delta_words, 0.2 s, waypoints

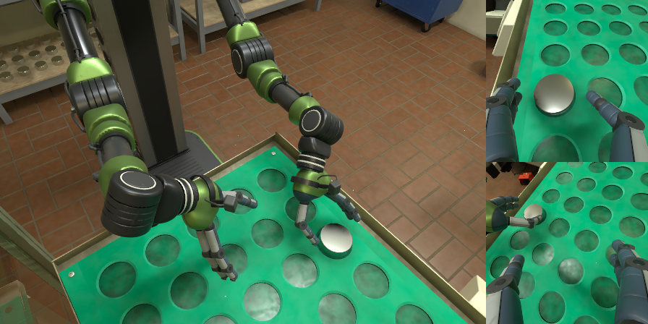R 11 578 280, 60 78 -15, -31 6 -95, 126, tips 0 -75 145, 12 74 146, -12 74 147. L 210 671 342, 38 71 -60, -86 2 -51, 97, tips 0 38 146, 12 -76 145, -12 -76 145. Camera 726, 2 78 62, 100 -3 0

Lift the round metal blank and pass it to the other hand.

R right 0i500500500 L right 5 down 22 near 6 close 12t500495499i500508501m500508501
